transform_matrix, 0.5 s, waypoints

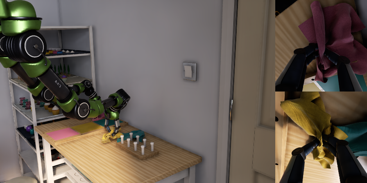R 592 19 801, 0 0 -100, 49 -87 0, 0, tips 0 -10 147, 12 6 147, -12 8 147. L 680 395 799, 0 9 -100, 84 -54 -5, 0, tips 0 7 145, 12 -4 146, -12 -4 146. Base. Camera -204 -1303 1383, 59 78 -21, 80 -60 -3
right matrix: 0.871 0.491 -0.003 0.592 0.491 -0.871 0.000 0.019 -0.002 -0.002 -1.000 0.801; gripper: 0.000; thumb: 0.000 -0.010 0.147; index: 0.012 0.006 0.147; middle: -0.012 0.008 0.147
left matrix: 0.544 0.839 -0.003 0.680 0.836 -0.541 0.094 0.395 0.077 -0.053 -0.996 0.799; gripper: 0.000; thumb: 0.000 0.007 0.145; index: 0.012 -0.004 0.146; middle: -0.012 -0.004 0.146
base: 0.000 0.000 0.000

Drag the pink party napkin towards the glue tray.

right matrix: 0.870 0.493 0.001 0.596 0.493 -0.870 0.002 0.020 0.001 -0.001 -1.000 0.802; thumb: 0.000 0.027 0.122; index: 0.012 -0.022 0.131; middle: -0.012 -0.021 0.131
left matrix: 0.556 0.831 -0.003 0.681 0.825 -0.551 0.124 0.406 0.101 -0.071 -0.992 0.799; gripper: 0.001; thumb: 0.000 -0.025 0.123; index: 0.012 0.021 0.131; middle: -0.012 0.022 0.131
base: 0.000 0.000 -0.001
